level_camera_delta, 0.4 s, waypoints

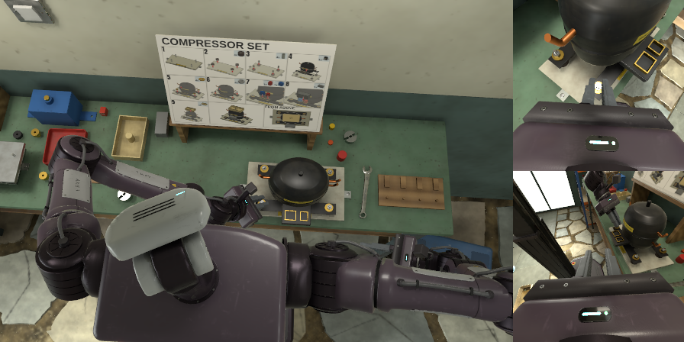R 274 1149 171, -89 40 23, 26 0 97, 24. L 17 1279 338, 56 76 34, 52 0 -86, 12. Base. Camera 1339, 0 95 32, 100 0 0

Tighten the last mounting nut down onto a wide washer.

R500500500 L501501500500535500489 B500500500
